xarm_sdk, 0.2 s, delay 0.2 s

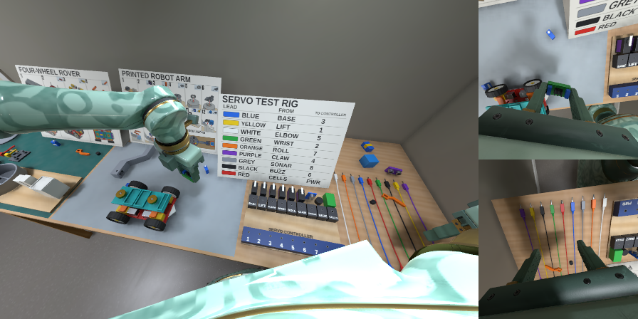R 103 -505 144, 0 0 -100, 30 95 0, 71. L 414 62 149, 0 0 -100, -72 -70 0, 43. Base. Camera 133 -19 537, 60 -15 -78, -24 -97 0
right.set_servo_cartesian([102.9, -504.7, 144.2, 179.8, 0.1, 162.5])
right.set_gripper_position(549)
left.set_servo_cartesian([414.3, 61.9, 149.0, -179.9, 0.0, -45.8])
left.set_gripper_position(331)
base.move(0.0, 0.0, 0.0)

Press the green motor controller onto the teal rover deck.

right.set_servo_cartesian([102.7, -504.1, 144.6, 179.9, 0.1, 162.5])
left.set_servo_cartesian([404.2, 135.1, 148.1, -180.1, 0.0, -80.5])
left.set_gripper_position(261)
